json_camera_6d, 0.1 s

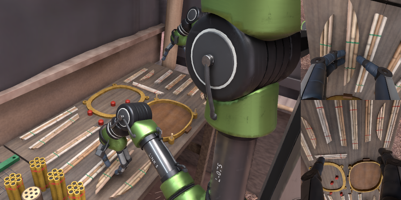R 129 -186 1283, -5 85 52, 85 31 -42, 126, tips 0 -75 146, 12 74 147, -12 74 147. L -118 213 861, -6 85 52, -88 -29 38, 26, tips 0 22 144, 12 -21 146, -12 -21 146. Base. Camera 675, 5 -85 -53
{"right": {"position": [0.129, -0.186, 1.283], "rotation": [0.517, -0.425, 0.743, 0.855, 0.309, -0.417], "gripper": 0.126, "thumb": [0.000, -0.075, 0.146], "index": [0.012, 0.074, 0.147], "middle": [-0.012, 0.074, 0.147]}, "left": {"position": [-0.118, 0.213, 0.861], "rotation": [-0.471, 0.440, -0.764, -0.880, -0.289, 0.377], "gripper": 0.026, "thumb": [0.000, 0.022, 0.144], "index": [0.012, -0.021, 0.146], "middle": [-0.012, -0.021, 0.146]}, "base": [0.000, 0.000, 0.000]}

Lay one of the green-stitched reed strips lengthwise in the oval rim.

{"right": {"position": [0.129, -0.186, 1.283], "rotation": [0.517, -0.425, 0.743, 0.855, 0.309, -0.417], "gripper": 0.126, "thumb": [0.000, -0.075, 0.146], "index": [0.012, 0.074, 0.147], "middle": [-0.012, 0.074, 0.147]}, "left": {"position": [-0.109, 0.176, 0.864], "rotation": [-0.472, 0.439, -0.764, -0.880, -0.289, 0.378], "gripper": 0.011, "thumb": [0.000, 0.019, 0.143], "index": [0.012, -0.018, 0.145], "middle": [-0.012, -0.018, 0.145]}, "base": [0.000, 0.000, 0.000]}
